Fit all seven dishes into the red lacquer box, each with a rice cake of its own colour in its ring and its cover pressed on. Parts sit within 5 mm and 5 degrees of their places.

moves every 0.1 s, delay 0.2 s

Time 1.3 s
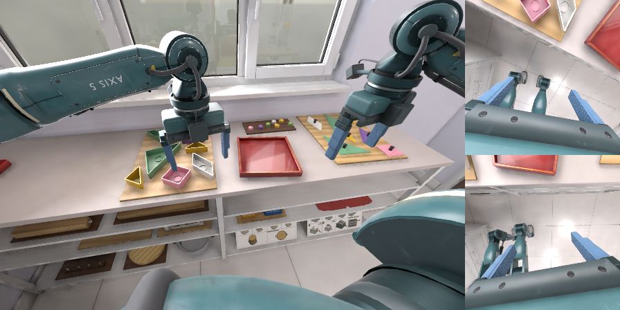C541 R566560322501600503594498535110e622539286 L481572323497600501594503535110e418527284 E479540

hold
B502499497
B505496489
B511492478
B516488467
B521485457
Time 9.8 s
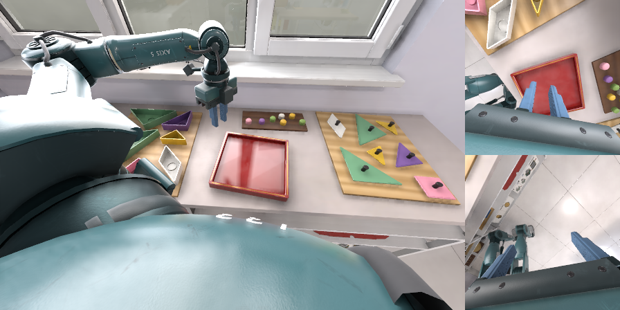C550 R613557217503600500575498434110e608535150 L487589355497600499564503577026e413538334 E540550

L471503520500483500500
L471504520500483501500
L472504520500483501500
L473504519500484500500
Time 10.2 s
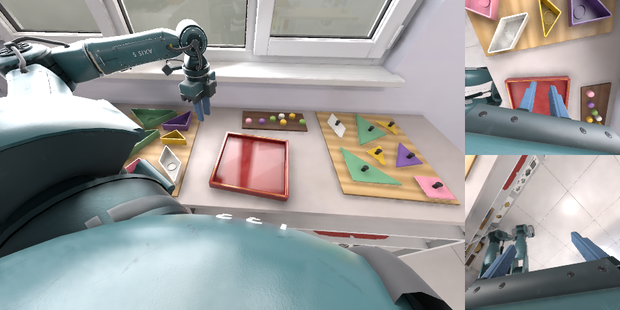C550 R613557217503600500575498434110e608535150 L474590364498600498541503591026e407539329 E540550

L476504516500486500500
L480503513501489500500
L487502509501493500500
L491501505500496500500
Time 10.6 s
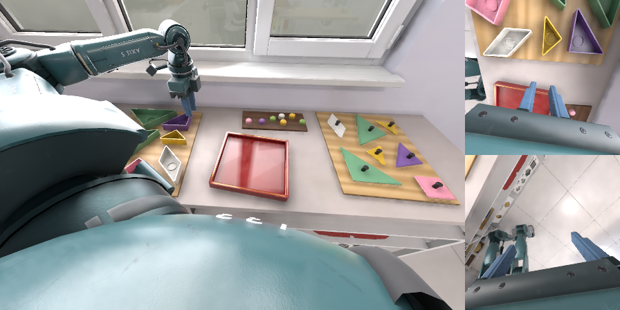C550 R613557217503600500575498434110e608535150 L463592372498600497520503598026e403539325 E540550

L496500502500498500500
hold
hold
L498501501500499501500
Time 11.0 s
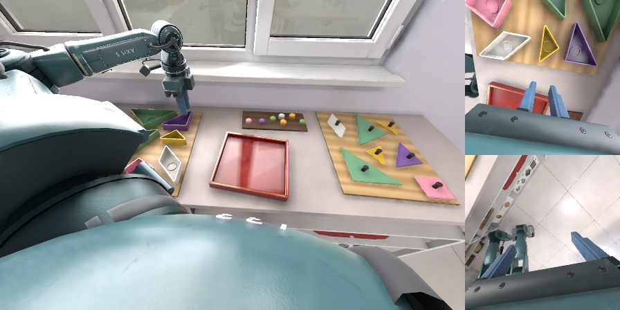C550 R613557217503600500575498434110e608535150 L460592374498600497514503599026e403539324 E540550

L494503503500497501500
L488505507500493500500
L482507510500490499503
L477510514500488500500
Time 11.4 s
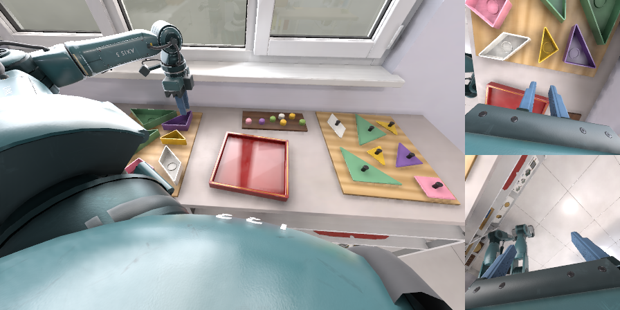C550 R613557217503600500575498434110e608535150 L458593375497600497510503599026e402539324 E540550

L472513517500485500497
L470513520500484500500
L468512522500483500494
L467513521500483500500
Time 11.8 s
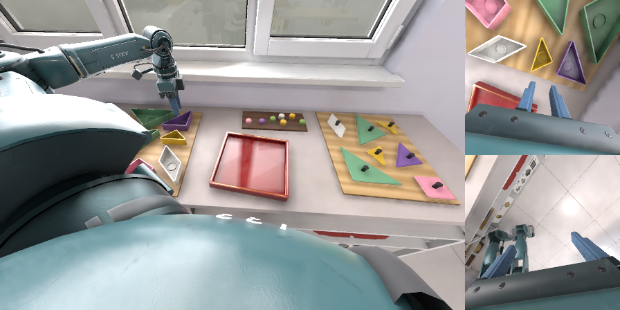C550 R613557217503600500575498434110e608535150 L447598382499600497490503599024e401539322 E540550

L468514519501483500500
L467514518501483501500
L468513518500484501500
L471514517500485500503
